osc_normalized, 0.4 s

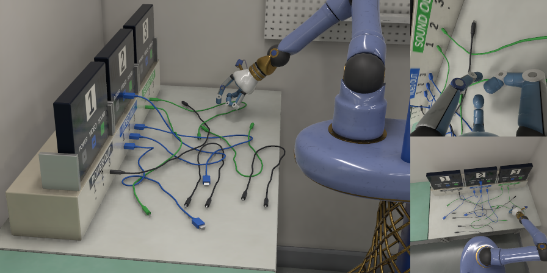R 474 -339 850, 74 0 -67, -67 0 -74, 9, tips 0 0 146, 16 9 108, -16 9 108. Base. Camera 300 1646 1645, 10 -90 -42, -99 -12 1

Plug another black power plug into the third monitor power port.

[-0.001, -0.006, -0.177, 0.000, 0.000, 0.000, 0.86, 0.000, 0.000, 0.000, 0.000, 0.000, 0.000, 0.000, 0.000, 0.000, 0.000, 0.000, 0.000]
